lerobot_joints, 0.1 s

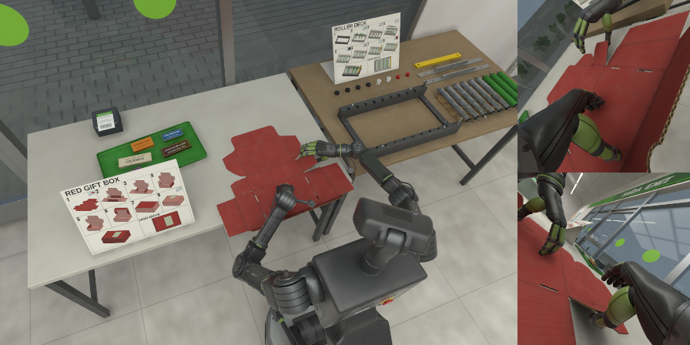R joints 48 33 -42 58 129 -55 -93, 621 -147 56, 36 59 -72, 21 71 68, 68, tips 15 4 124, 21 88 126, 4 87 125, -12 89 122, -28 90 109. L joints 34 16 -44 111 22 -88 23, 463 22 16, 2 2 -100, -87 49 -1, 90, tips 14 8 123, 21 -98 125, 4 -97 124, -12 -99 122, -27 -98 106. Torso joints 343. Base. Camera -155 415 1319, 51 -21 -83, -35 -94 2
{"right_j1.pos": 48.2, "right_j2.pos": 33.1, "right_j3.pos": -42.0, "right_j4.pos": 58.3, "right_j5.pos": 129.4, "right_j6.pos": -54.7, "right_j7.pos": -92.5, "right_grip.pos": 71, "right_thumb_x.pos": 15.0, "right_thumb_y.pos": 4.5, "right_thumb_z.pos": 124.4, "right_index_x.pos": 21.2, "right_index_y.pos": 87.8, "right_index_z.pos": 125.7, "right_middle_x.pos": 4.3, "right_middle_y.pos": 87.5, "right_middle_z.pos": 125.2, "right_ring_x.pos": -12.4, "right_ring_y.pos": 88.6, "right_ring_z.pos": 121.8, "right_little_x.pos": -27.7, "right_little_y.pos": 89.9, "right_little_z.pos": 109.0, "left_j1.pos": 33.9, "left_j2.pos": 15.9, "left_j3.pos": -43.7, "left_j4.pos": 111.0, "left_j5.pos": 22.3, "left_j6.pos": -87.6, "left_j7.pos": 22.8, "left_grip.pos": 94, "left_thumb_x.pos": 14.5, "left_thumb_y.pos": 7.9, "left_thumb_z.pos": 123.4, "left_index_x.pos": 20.9, "left_index_y.pos": -98.2, "left_index_z.pos": 125.4, "left_middle_x.pos": 4.1, "left_middle_y.pos": -96.6, "left_middle_z.pos": 124.2, "left_ring_x.pos": -12.2, "left_ring_y.pos": -99.3, "left_ring_z.pos": 121.8, "left_little_x.pos": -27.5, "left_little_y.pos": -97.7, "left_little_z.pos": 105.8, "t1.pos": 343.5, "forward.pos": 0.0, "left.pos": 0.0, "turn_left.pos": 0.0}

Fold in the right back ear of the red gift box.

{"right_j1.pos": 50.6, "right_j2.pos": 32.3, "right_j3.pos": -44.4, "right_j4.pos": 63.2, "right_j5.pos": 127.4, "right_j6.pos": -50.4, "right_j7.pos": -86.6, "right_grip.pos": 72, "right_thumb_x.pos": 15.3, "right_thumb_y.pos": 4.6, "right_thumb_z.pos": 124.4, "right_index_x.pos": 21.1, "right_index_y.pos": 88.3, "right_index_z.pos": 125.6, "right_middle_x.pos": 4.3, "right_middle_y.pos": 87.9, "right_middle_z.pos": 125.2, "right_ring_x.pos": -12.3, "right_ring_y.pos": 89.1, "right_ring_z.pos": 121.7, "right_little_x.pos": -27.9, "right_little_y.pos": 90.6, "right_little_z.pos": 109.0, "left_j1.pos": 35.6, "left_j2.pos": 14.4, "left_j3.pos": -43.4, "left_j4.pos": 106.0, "left_j5.pos": 26.1, "left_j6.pos": -90.6, "left_j7.pos": 21.8, "left_grip.pos": 91, "left_thumb_x.pos": 15.5, "left_thumb_y.pos": 4.0, "left_thumb_z.pos": 124.2, "left_index_x.pos": 20.9, "left_index_y.pos": -98.2, "left_index_z.pos": 125.4, "left_middle_x.pos": 4.1, "left_middle_y.pos": -99.1, "left_middle_z.pos": 125.6, "left_ring_x.pos": -12.1, "left_ring_y.pos": -99.4, "left_ring_z.pos": 121.8, "left_little_x.pos": -27.6, "left_little_y.pos": -99.2, "left_little_z.pos": 105.5, "t1.pos": 342.6, "forward.pos": -0.1, "left.pos": -0.1, "turn_left.pos": 0.0}
